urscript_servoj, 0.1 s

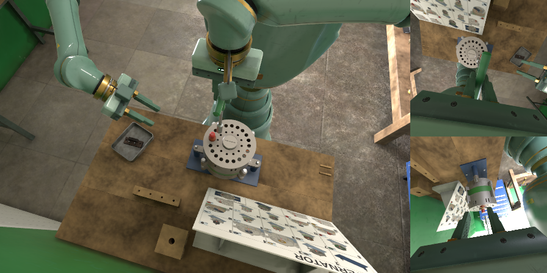R joints 78 76 -90 107 -61 65 -101, 406 -249 1006, 1 81 -59, -100 0 -1, 38. L joints 129 1 -103 87 154 -98 110, 397 -59 1166, 0 1 -100, 0 -100 -1, 14. Torso joints 359. Base. Camera 675 -20 1574, -40 -11 -91, -28 96 0
servoj([1.3663, 1.3318, -1.5671, 1.8707, -1.0660, 1.1299, -1.7640]) # right
rq_move(167) # right
servoj([2.2454, 0.0162, -1.7924, 1.5269, 2.6810, -1.7185, 1.9211]) # left
rq_move(222) # left
set_torso([0.359])
set_base([0.000, 0.000, 0.0000])

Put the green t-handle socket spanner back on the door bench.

servoj([1.3273, 1.3205, -1.5062, 1.9091, -0.8270, 1.0858, -1.8357]) # right
servoj([2.2441, 0.0026, -1.7895, 1.5071, 2.6808, -1.7199, 1.9188]) # left
rq_move(255) # left
set_base([0.000, 0.000, -0.0001])
